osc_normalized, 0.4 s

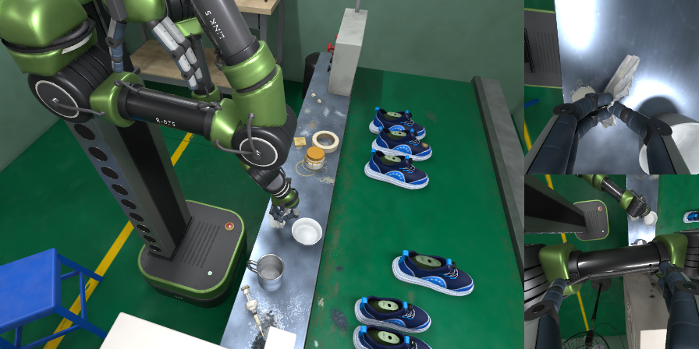R 262 -217 1399, 0 0 -100, 100 0 0, 126, tips 0 -75 146, 12 74 147, -12 74 147. L 472 -46 764, 1 0 -100, 100 0 1, 0, tips 0 5 142, 12 -7 144, -12 -6 144. Camera 573 -612 1680, -19 61 -77, 96 29 -1

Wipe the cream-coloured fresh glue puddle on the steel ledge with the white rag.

[0.000, 0.000, 0.000, 0.000, 0.000, 0.000, -1.00, 0.000, 0.000, 0.000, 0.000, 0.000, 0.000, 0.000, 0.000, 0.000, -0.035, -0.130, 0.000, 0.000, 0.000, 0.000, 1.00, 0.000, 0.000, 0.000, 0.000, 0.000, 0.000, 0.000, 0.000, 0.000]
